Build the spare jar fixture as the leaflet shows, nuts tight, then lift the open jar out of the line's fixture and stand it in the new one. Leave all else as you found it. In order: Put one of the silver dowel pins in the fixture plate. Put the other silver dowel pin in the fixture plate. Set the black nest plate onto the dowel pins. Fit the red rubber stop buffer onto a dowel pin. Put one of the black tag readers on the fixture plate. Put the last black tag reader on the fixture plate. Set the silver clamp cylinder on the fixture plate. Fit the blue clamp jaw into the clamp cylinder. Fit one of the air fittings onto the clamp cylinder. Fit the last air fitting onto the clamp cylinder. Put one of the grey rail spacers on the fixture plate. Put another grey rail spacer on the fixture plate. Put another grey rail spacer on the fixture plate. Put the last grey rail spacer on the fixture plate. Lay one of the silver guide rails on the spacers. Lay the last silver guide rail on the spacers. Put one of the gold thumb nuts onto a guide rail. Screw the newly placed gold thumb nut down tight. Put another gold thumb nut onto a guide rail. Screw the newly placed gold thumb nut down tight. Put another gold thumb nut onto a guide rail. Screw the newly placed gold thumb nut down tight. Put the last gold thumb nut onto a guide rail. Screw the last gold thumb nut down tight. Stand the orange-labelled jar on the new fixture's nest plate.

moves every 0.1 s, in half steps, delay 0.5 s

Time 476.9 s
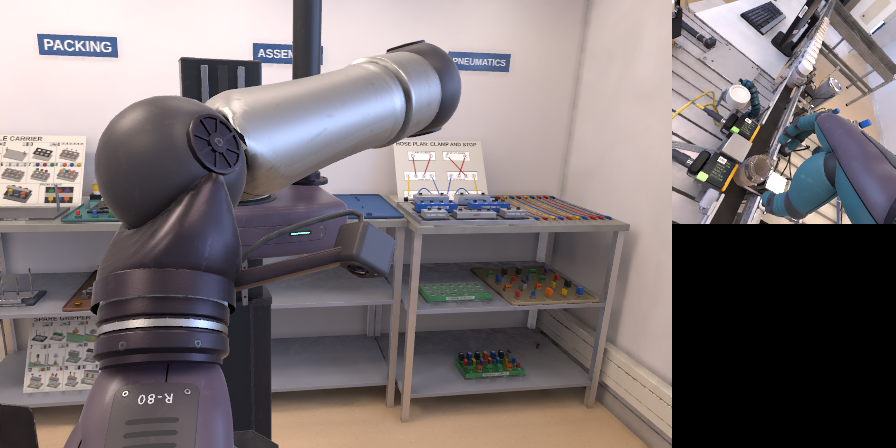C515 R487569291500600501515501401061t515509624i524585626m506586625r490540566l478539559e521505394

hold
hold
hold
R497496503
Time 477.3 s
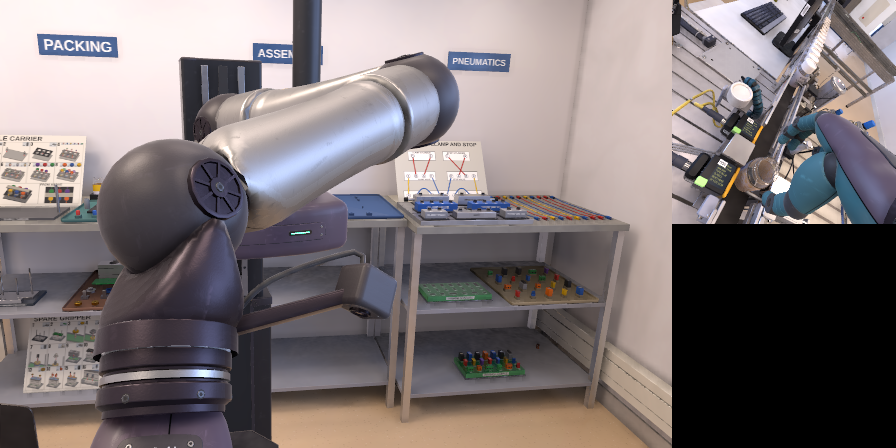C515 R488572290500600500516500401061t515509624i524585626m506586625r490540566l478539559e521506394

hold
hold
R497498501
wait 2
R496508499i500499500m500499500
R495520496
R494538494
R494552494
R495554496e494532487
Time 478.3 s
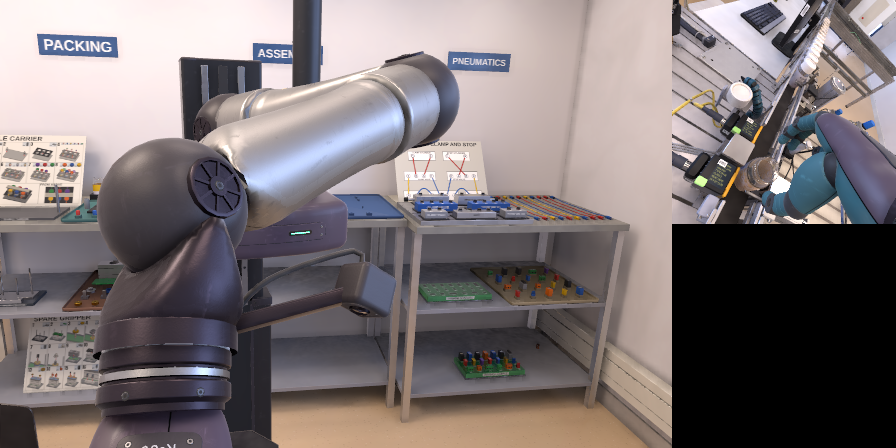C515 R488572290500600500516500401061t515509624i524585626m506586625r490540566l478539559e521506394

R496544499e495528490
R497526501e499522496
R497512501e499510497
hold
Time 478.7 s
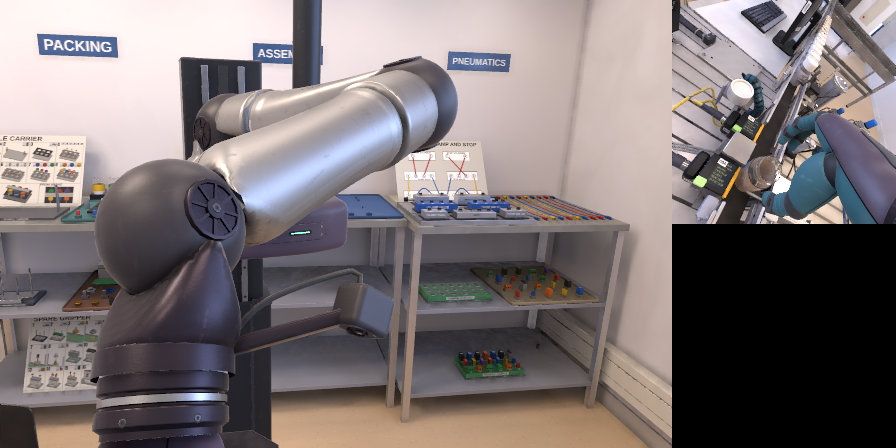C515 R487577289500600500516500401061t515509624i524585626m506585625r490540566l478539559e520508392

Rt500506500i500495500m500495500
hold
R499500502i500495500m500495500
Rt500504500i500495500m500495500
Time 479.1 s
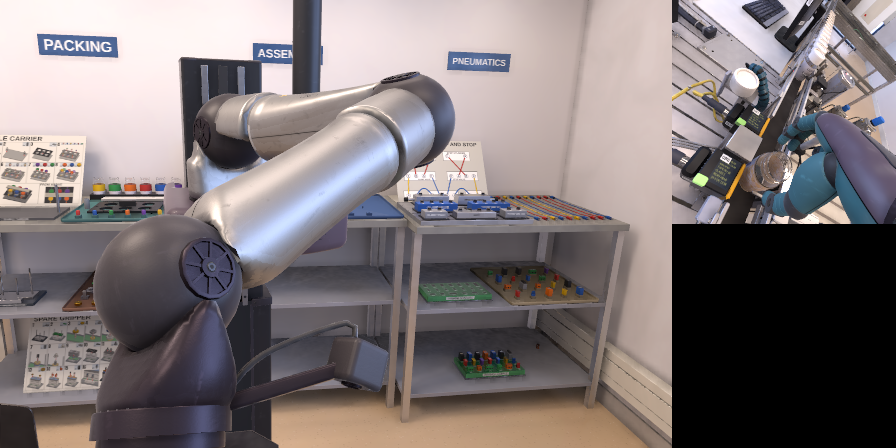C515 R487582289500600500516500401061t515509624i524585626m506585625r490540566l478539559e520511392

Rt500504500i500495500m500495500
Ri500495500m500495500
Rt500504500i500494500m500495500
Ri500494500m500495500
